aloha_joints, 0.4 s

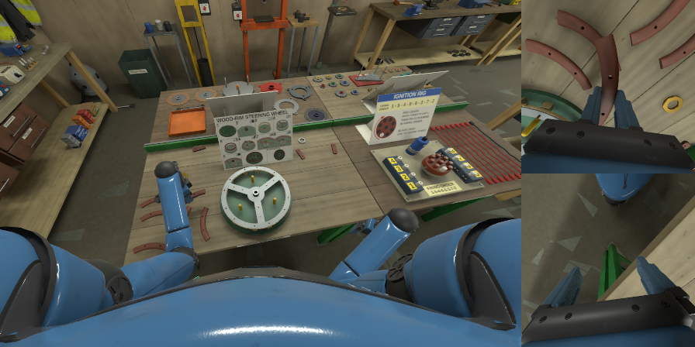R joints 50 -8 121 0 -113 -16, 269 -438 100, 0 0 -100, 56 83 0, 94. L joints 17 9 102 0 -111 -65, 466 335 100, 0 0 -100, 74 67 0, 25. Torso joints 789. Base. Camera 101 -1 848, 55 -1 -83, -2 -100 0
[0.297, 0.159, 1.773, -0.006, -1.934, -1.131, 0.27, 0.867, -0.144, 2.114, -0.002, -1.969, -0.275, 1.00, 0.789, 0.000, 0.000, 0.000]

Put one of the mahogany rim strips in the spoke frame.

[0.074, 0.253, 1.650, 0.002, -1.904, -0.648, 0.00, 0.868, -0.144, 2.114, -0.001, -1.969, -0.276, 1.00, 0.789, 0.000, 0.000, 0.000]
